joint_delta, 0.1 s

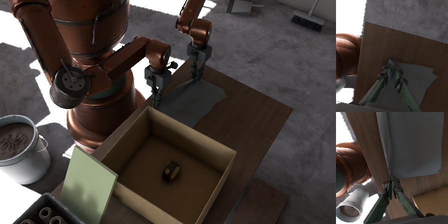R joints 64 38 -83 117 60 -87 5, 461 -67 49, 0 -9 -100, 100 -2 0, 2. L joints 53 51 -72 115 59 -80 -16, 507 179 33, 1 1 -100, 100 -2 1, 13. Torso joints 321. Camera 979 -691 1052, -35 48 -80, 80 60 1

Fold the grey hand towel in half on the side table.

R500500500500501500500498 L500500500500500501500527
